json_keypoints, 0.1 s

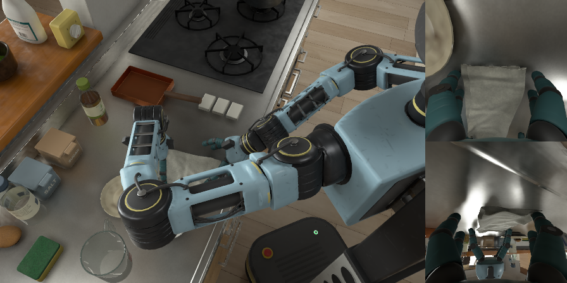R 306 314 27, 24 66 -71, -95 32 -2, 112, tips 18 -66 131, 19 68 131, -19 66 131, -19 -66 131. L 374 447 16, 2 -1 -100, 90 -44 3, 112, tips 19 66 131, 19 -67 131, -19 -67 131, -19 66 131. Camera -155 494 895, 51 -21 -83, -37 -93 0
{"right": {"points": [276.4, 234.6, 112.9, 367.9, 292.1, 29.0, 243.4, 334.9, 25.8], "thumb": [18.1, -66.1, 130.6], "index": [18.6, 67.5, 130.7], "middle": [-18.6, 65.8, 131.3], "ring": [-18.6, -65.6, 131.1]}, "left": {"points": [371.0, 448.9, 135.9, 432.9, 418.4, 17.7, 314.7, 476.3, 14.1], "thumb": [18.5, 66.3, 130.8], "index": [18.6, -66.7, 130.8], "middle": [-18.6, -66.7, 131.1], "ring": [-18.6, 66.3, 131.0]}}

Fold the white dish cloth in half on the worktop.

{"right": {"points": [282.4, 232.9, 112.3, 373.2, 290.6, 27.7, 248.7, 333.4, 25.7], "thumb": [18.2, -67.1, 130.6], "index": [18.6, 65.9, 130.9], "middle": [-18.6, 66.1, 131.4], "ring": [-18.6, -66.1, 131.2]}, "left": {"points": [376.3, 446.9, 135.5, 437.1, 416.5, 16.7, 318.9, 474.5, 14.3], "thumb": [18.5, 66.5, 131.2], "index": [18.6, -66.9, 131.0], "middle": [-18.6, -67.0, 130.5], "ring": [-18.6, 66.6, 131.1]}}
